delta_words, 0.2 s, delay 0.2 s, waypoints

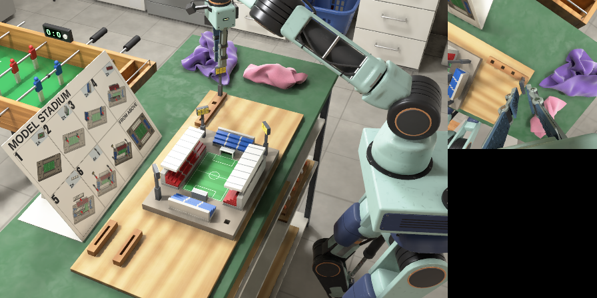R -11 851 1345, 0 100 0, -36 0 93, 21. Base. Camera 1016, 0 67 74, 100 0 0

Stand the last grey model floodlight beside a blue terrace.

R right 1 down 18 away 1 tipaway 0 B500500500
